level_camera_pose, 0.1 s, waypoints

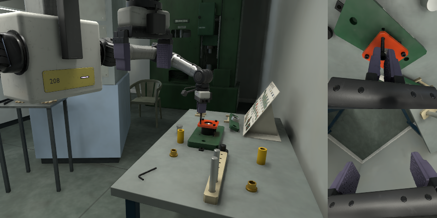R -39 30 484, 0 100 0, 75 0 66, 94. L 197 305 1130, 0 100 -1, -15 1 99, 11. Base. Camera 1288, 0 26 97, 100 -1 0
R490508371500600500575500566094 L549576532500600499485501599011 B500500500

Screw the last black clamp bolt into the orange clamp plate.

L549581532500600499485501599000
